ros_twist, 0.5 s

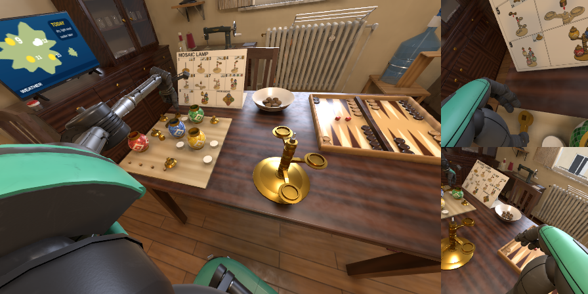R 512 -228 347, -10 37 -92, 73 66 19, 96, tips 15 -12 123, 21 106 124, 4 106 125, -13 107 122, -28 104 102. L 572 691 82, 0 -1 -100, -54 -84 1, 40, tips 15 -20 125, 23 -74 126, 6 -74 126, -10 -40 66, -21 -39 59. Base. Head 35 37. Camera 154 51 476, 52 46 -72, 57 -81 -11

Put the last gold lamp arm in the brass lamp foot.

right_twist: {linear: {x: 0.000, y: 0.000, z: 0.000}, angular: {x: 0.00, y: 0.00, z: 0.00}}
right_gripper: {position: 0.096}
right_thumb: {thumb_x: 0.000, thumb_y: 0.000, thumb_z: 0.000}
right_index: {index_x: 0.000, index_y: 0.000, index_z: 0.000}
right_middle: {middle_x: 0.000, middle_y: 0.000, middle_z: 0.000}
right_ring: {ring_x: 0.000, ring_y: 0.000, ring_z: 0.000}
right_little: {little_x: 0.000, little_y: 0.000, little_z: 0.000}
left_twist: {linear: {x: 0.005, y: 0.035, z: -0.041}, angular: {x: 0.01, y: 0.01, z: 0.06}}
left_gripper: {position: 0.039}
left_thumb: {thumb_x: 0.000, thumb_y: 0.000, thumb_z: 0.000}
left_index: {index_x: 0.000, index_y: 0.000, index_z: 0.000}
left_middle: {middle_x: 0.000, middle_y: 0.000, middle_z: 0.000}
left_ring: {ring_x: 0.000, ring_y: 0.000, ring_z: 0.000}
left_little: {little_x: 0.000, little_y: 0.000, little_z: 0.000}
cmd_vel: {linear: {x: 0.000, y: 0.000}, angular: {z: 0.000}}
head: {pan: 0.00, tilt: 0.00}
